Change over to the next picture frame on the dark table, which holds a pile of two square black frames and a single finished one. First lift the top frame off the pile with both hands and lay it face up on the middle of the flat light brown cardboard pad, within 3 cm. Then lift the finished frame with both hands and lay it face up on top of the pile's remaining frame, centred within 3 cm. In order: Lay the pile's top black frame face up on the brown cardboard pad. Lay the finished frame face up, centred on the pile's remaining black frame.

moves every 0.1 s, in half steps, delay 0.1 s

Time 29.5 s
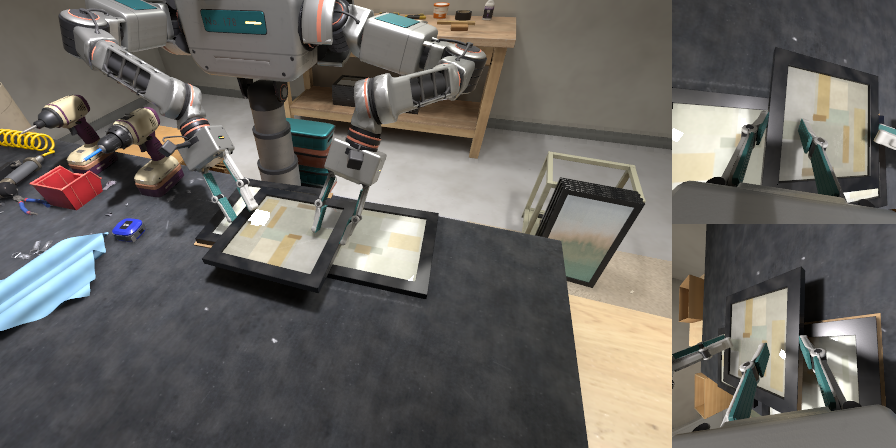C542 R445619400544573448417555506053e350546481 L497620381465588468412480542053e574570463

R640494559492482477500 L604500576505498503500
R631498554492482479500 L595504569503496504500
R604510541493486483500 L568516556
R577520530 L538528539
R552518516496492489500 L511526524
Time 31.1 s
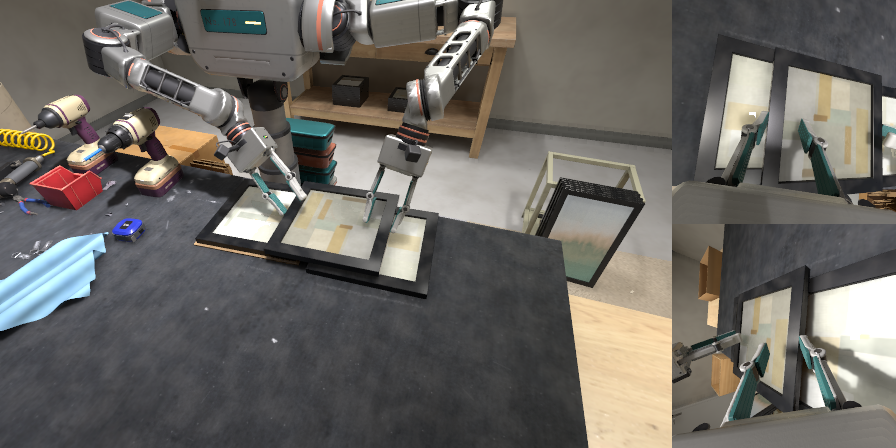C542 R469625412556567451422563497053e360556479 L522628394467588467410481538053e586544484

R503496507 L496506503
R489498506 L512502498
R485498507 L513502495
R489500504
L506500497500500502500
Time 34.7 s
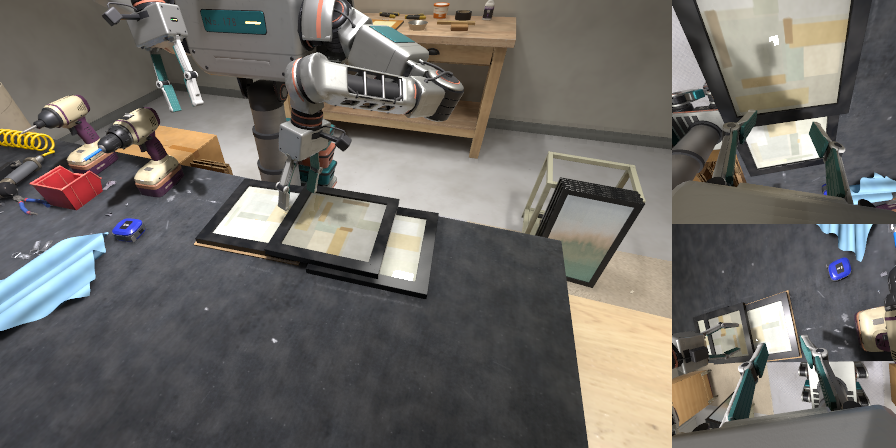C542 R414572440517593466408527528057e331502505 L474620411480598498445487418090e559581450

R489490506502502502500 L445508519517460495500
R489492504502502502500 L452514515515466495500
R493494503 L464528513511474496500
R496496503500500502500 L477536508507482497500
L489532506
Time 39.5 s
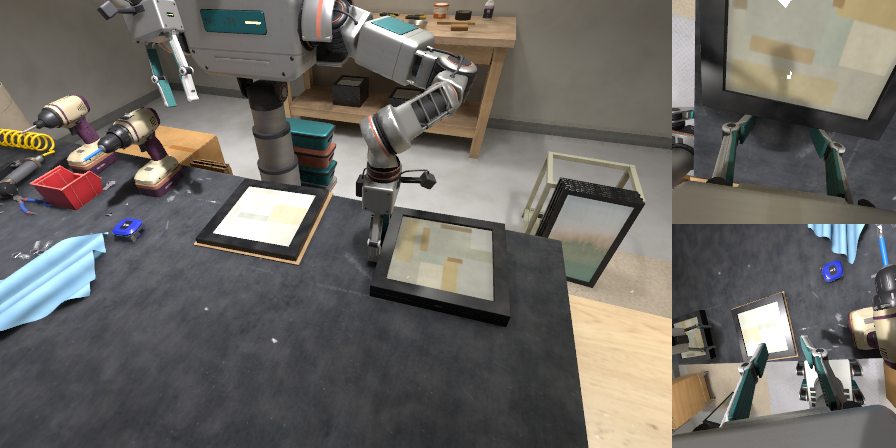C542 R411570441515593467408525529057e330501507 L523637387500600501469501405090e568575457

L600500450
L598500450
L585498457
L567498467
L541498480498500498500
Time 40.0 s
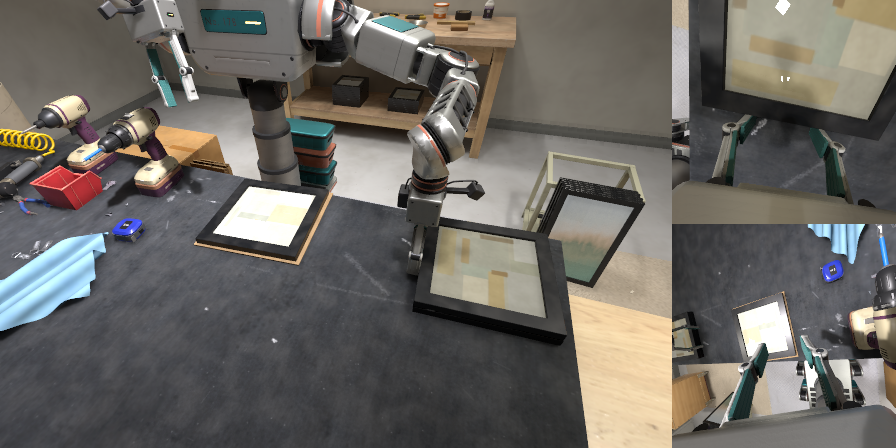C542 R412570441515593467408525529057e330501507 L542637377500600501469501405090e569573457

L522500490
L509500496
hold
hold
L489490504
L474478513
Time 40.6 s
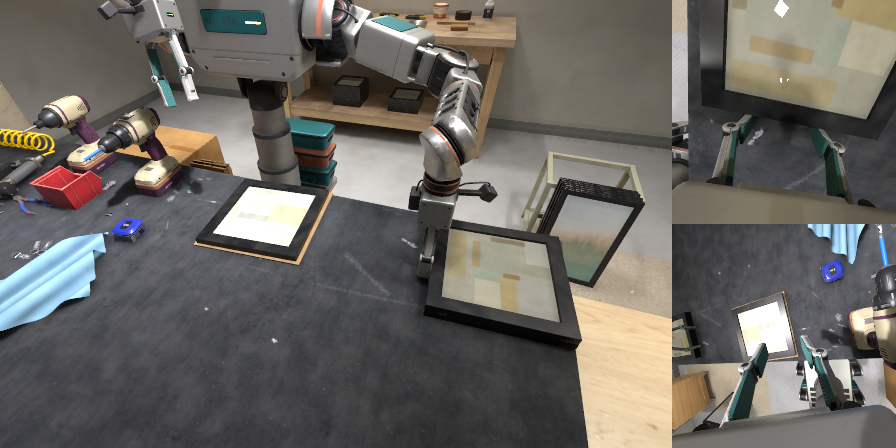C542 R411570441515593467408525529057e330501507 L545637376500600500469500405090e568573456

L462452526
L456430535
L453408542
L450396546
L450390548
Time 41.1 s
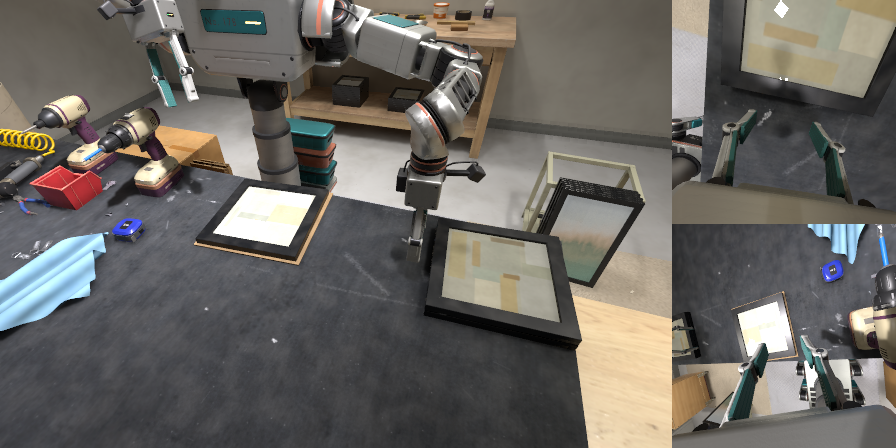C542 R411570441515593467408525529057e330501507 L539627380501600499469499405090e571569458

L450392548
L459410542
L470432532
L481460520
hold
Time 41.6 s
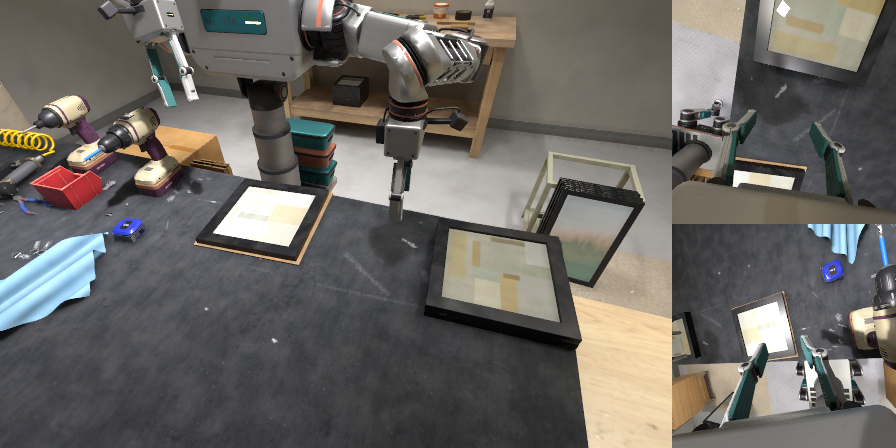C542 R411570441515593467408525529057e330501507 L530607389501600499469499405090e572563459

hold
L498498500
hold
hold
hold
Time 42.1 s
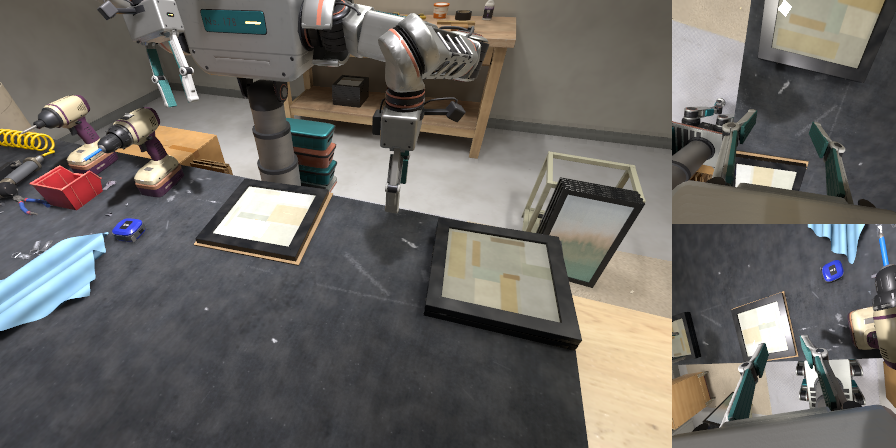C542 R412570441515593467408525529057e330501507 L529604390500600500469500405090e572562459

hold
hold
hold
hold
hold
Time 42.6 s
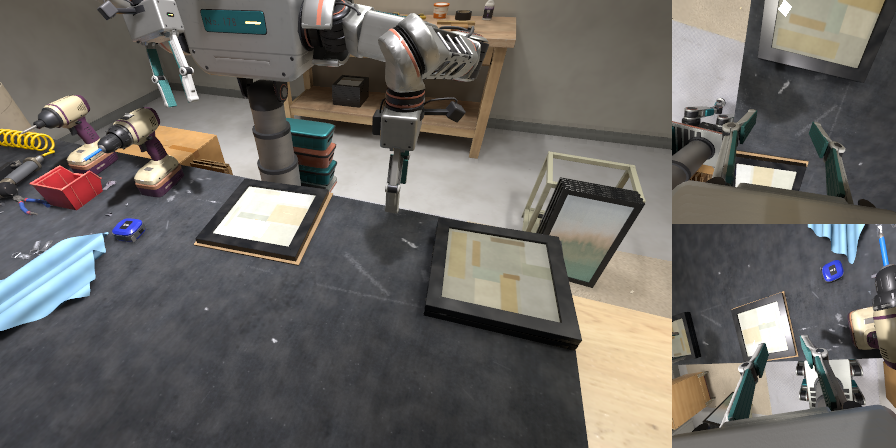C542 R411570441515593467408525529057e330501507 L529604390500600500469500405090e572562459

done
